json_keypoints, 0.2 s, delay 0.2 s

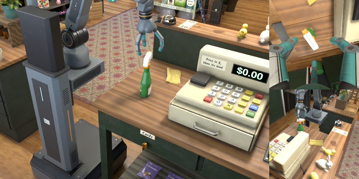R 56 -480 263, 4 -11 -99, -67 -74 6, 99, tips 0 -58 147, 50 29 147, -49 29 147. Camera -1005 -1077 826, 71 44 -55, 55 -84 3
{"arm": {"points": [51.3, -466.0, 382.3, 95.6, -435.5, 259.7, 16.1, -523.7, 266.7], "thumb": [0.0, -57.6, 146.9], "index": [49.9, 28.9, 146.6], "middle": [-49.4, 28.7, 146.6]}}

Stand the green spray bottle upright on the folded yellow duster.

{"arm": {"points": [52.2, -466.1, 359.8, 96.6, -435.6, 237.1, 16.9, -524.0, 244.2], "thumb": [0.0, -57.1, 146.9], "index": [49.9, 28.3, 146.3], "middle": [-49.6, 28.9, 146.6]}}
